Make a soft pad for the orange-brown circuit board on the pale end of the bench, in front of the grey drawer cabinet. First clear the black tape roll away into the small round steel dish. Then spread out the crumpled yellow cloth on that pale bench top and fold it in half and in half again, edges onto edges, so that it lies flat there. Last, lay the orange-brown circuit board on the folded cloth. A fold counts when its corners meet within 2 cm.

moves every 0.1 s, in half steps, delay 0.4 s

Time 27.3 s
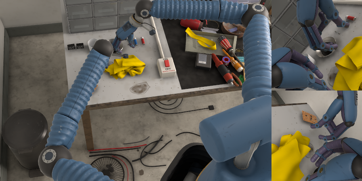C557 R504817519505600503409506460056t515506644i524577642m506577642r492531570e642753516 L480817496500600500513500401016t516481645i515437643m506464580r491469570e444776355

R502496496i500501500
Rt500494500i499506501m500494497
Rt499484500i496517502m499477485
Rt500476498i495527501m499464464
Rt501479497i494526499m500466452
Rt500480495i494517498m501481462
hold
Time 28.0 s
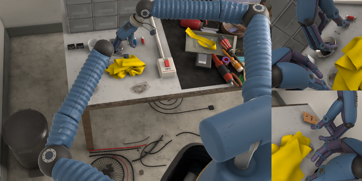C557 R504817519505600503409506460063t515497644i522589644m505561632r492531570e642753516 L480817496500600500513500401016t516481645i515437643m506464580r491469570e444776355

Rm501498491
Rm501500493
Rt500504502i500498500
Rt500508503i500494500m500500497
Rt500511502i500491500
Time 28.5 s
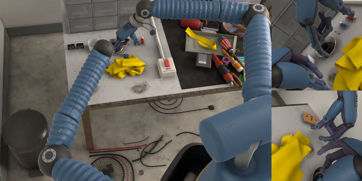C557 R504818519505600503409506460084t515473639i515611642m506534585r492531570e642753516 L480817496500600500513500401016t516481645i515437643m506464580r491469570e444776355

Rt500511502i500490500
R501498498t500509502i500490500
Rt500511501i500489500
Rt500511500i500489500
Rt500511499i500489500
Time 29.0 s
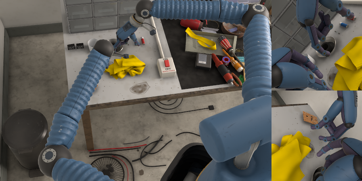C557 R504818519506600503409506460067t515485641i515600642m507534581r492531570e642753516 L480817496500600500513500401016t516481645i515437643m506464580r491469570e444776355

Rt500505499i500489500
Rt500501500i500489500
Rt500502498i500489500
Rt500505498i500489500
Rt500505500i500489500
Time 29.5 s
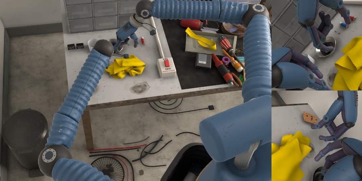C557 R504818519505600503409506460046t515498645i515584642m507534581r492531570e642754516 L480817496500600500513500401016t516481645i515437643m506464580r491469570e444776355

Rt500507501i500489500
Rt500509501i500495500
Rt499511501i500495500
Rt499512501
Rt499512501
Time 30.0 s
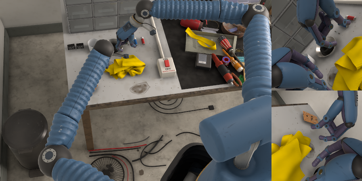C557 R504818519506600503409506460031t515503643i515565642m507535580r492531570e642754516 L480817496500600500513500401016t516481645i515437643m506464580r491469570e444776355

Rt499502500i500497499m500499500
Rt499503500i501495498m500499497r500501497
Ri501500500m500499500r500500501
Rt499505500i500502501r500500501
Rt499505500
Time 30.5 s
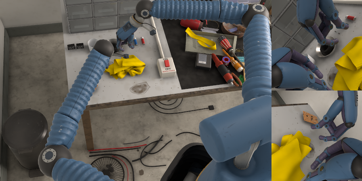C557 R504818519506600503409506460020t516514644i515561642m506536580r492531570e642754516 L480817496500600500513500401016t516481645i515437643m506464580r491469570e444776355

hold
Rt499505500
Ri500496499m500498500r500500499
Rm500499497r500501497 L501498498
Ri499500500m500498501r499500500
R499498497i500502500m500499501r500500501 L502500496
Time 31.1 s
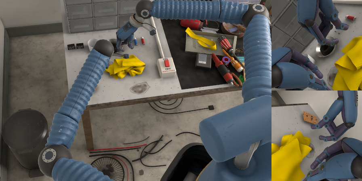C557 R504818519506600503409506460016t516518644i515562642m506536580r492531571e642754516 L480817496500600500513500401016t516481645i515437643m506464580r491469570e444776355

R499500497 L502502496
R502502496i500501500m500499501 L501502498
R502502496 L501502498502498501500
R501502498 L501502498
R499502497 L502502496
R499502497 L499502497
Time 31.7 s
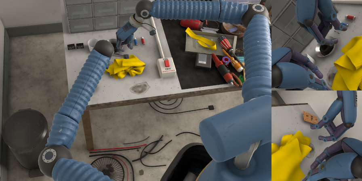C557 R504818519506600503409506460014t516519644i515562642m506536580r491532570e642754516 L480819496500600500513500401016t516481645i515437643m506464580r491469570e444777355

R502502496 L499502497
R502502496 L499502497
R501502498 L502500496
R501502498 L502502496
R501502498 L501502498
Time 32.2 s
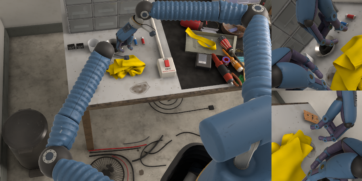C557 R504820519506600503409506460014t516519644i515562642m506536580r491532570e642754516 L480820496500600500514500401016t516481645i515437643m506464580r491469570e445778355

R502502496 L501502498
R501502498 L501502498
R501500498e493498501 L502502496
R499500497 L499502497
R500500496 L499502497
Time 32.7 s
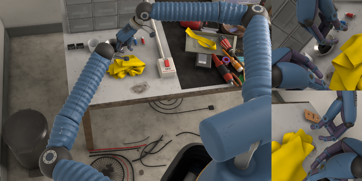C557 R504822519506600503409506460014t516519644i515562642m506536580r491532570e642755516 L480822496500600500514500401016t516481645i515437643m506464580r491469570e445779355

R502502496 L501502498
R501500498 L502500496
R501500498 L502498496
L501498498
L501498498
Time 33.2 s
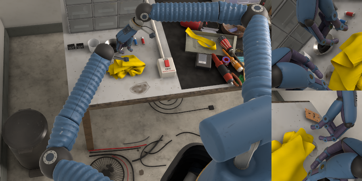C557 R504823519506600503409506460014t516519644i515562642m506536580r491532570e642754516 L479823496500600500514500401016t516481645i515437643m506464580r491469570e445780355

hold
hold
L501498498
R501504498 L501506498
R501516498 L501516498499500502500
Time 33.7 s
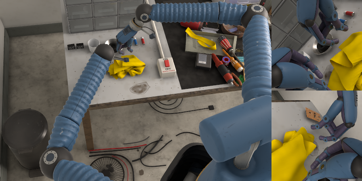C557 R504824519506600503409506460014t516519644i515562642m506536580r491532570e642755516 L480824496500600500514500401016t516481645i515437643m506464580r491469570e445780355

R499530497 L501530498
R499536497 L501536498
R502532496 L502532496
R502522496 L502520496500500500500
R501510498500500500500 L501512498
R501506498 L499506497
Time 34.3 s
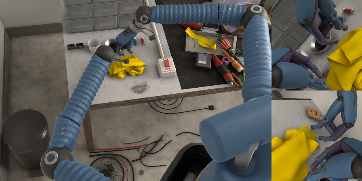C557 R504830519506600503409506460014t516519644i515562642m506536580r491532570e641757516 L480830496499600500514500401016t516481645i515437643m506464580r491469570e446783355

hold
Rt499504500i500497499m501498500
Rt499509501i501492498m501499497r500500497 Lt498498500
Rt499514500i501488496m500500496r500500496
Ri501491497m500500496
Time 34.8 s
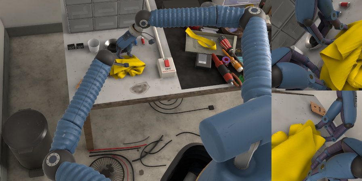C557 R504834519506600502409506460014t516519644i515562642m506536580r491532570e641758516 L480834496499600500514500401016t516481645i515437643m506464580r491469570e446786354

Rt498497499i499507502m500499501r500500503 Li499500499
Rt498492499m500497503 Lt497497499
Rt498490499r500500503
Rt498494500m500499501
Rt498496499m501499501 Li500500501
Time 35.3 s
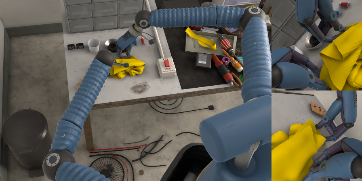C557 R504834519506600502409506460001t516528645i516551638m506537577r492532567e640758516 L480834496499600500514500401016t516481645i515437643m506464580r491469570e446786354

Rt498497499
Lt498498500
R501498498t499503500i500497501 Lt499495500i500503500
R501500498t499505500i500496501 L501500498i500506500
R501502498i500496500 Lt500495500
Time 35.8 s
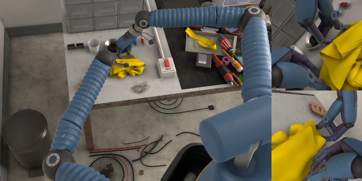C557 R504834519506600502409506460013t516520644i515561642m506535579r491532570e640758516 L480834496499600500514500401013t515479644i515437642m506464580r491469570e446786354

Rt498505500i500494500 L501502498t499495500i500506500
Rt498505500i500494500 Li500506500
Rm500499501 Lt499495500i500506500
Ri500495500 Li500507499
Rt498505500i500495500 Li500507499
Ri499495500 Lt499496499i500507499
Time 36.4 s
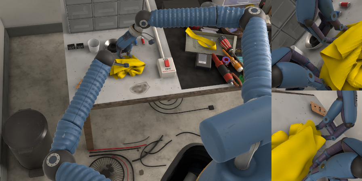C557 R504834519506600502409506460007t517522645i515554642m507535579r491532570e640758516 L480834496499600500514500401008t515477645i515442643m506464580r491469570e447786355

Ri499495500 Li500505500
Rt498500500i500495500 Lt499495500i500505500
Ri501494500 Lt499495499i500505500
Rt499511500i502491495m500499500r500500499 Lt499495500i500505500
Rt500527498i504479487m500500497r500500496 Li500505500
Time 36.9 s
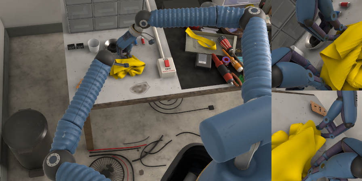C557 R504834519506600502409506460003t517523644i515547642m506535580r491532570e640758516 L480834496499600500514500401001t516473644i515451642m506464580r491469570e447786355

Rt501543494i506471479m500500496 Lt499495500
Rt501542494i506471480r500500496
Rt501541494m501500496r500501496
Ri506470480
Rt502541493m500500496r500501497
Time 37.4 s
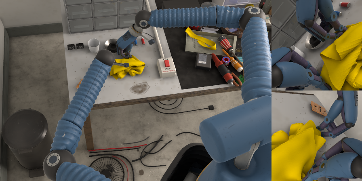C557 R504834519506600503409507460000t516526644i516540640m506536578r492532567e640758516 L480834497499600500514500401000t516472644i515455643m506464580r491469570e447786355

Rm500500496r500501497
Rr500501497 L500502496t500491500i502511495m500501499r500500499
Rm501500496r500501497 Lt501476498i505524487m500501496r500499497
Rr500501497 Lt502461493i508535477r500500496
Rr499501498 Lt502459492i508536475m501500496r500500496
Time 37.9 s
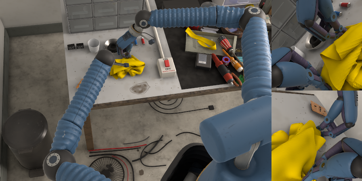C557 R504834519506600503409507460000t516527644i516540640m506537575r491533561e640758516 L480834497499600500514500401000t516472644i515456643m506464580r491469570e447786355

Rm500500496r499502498 Li508535476m501500496r500499496
Lt502459492r500499496
Lm500500496r500499497
Rm500500496 Lr500499497
Lr500499497
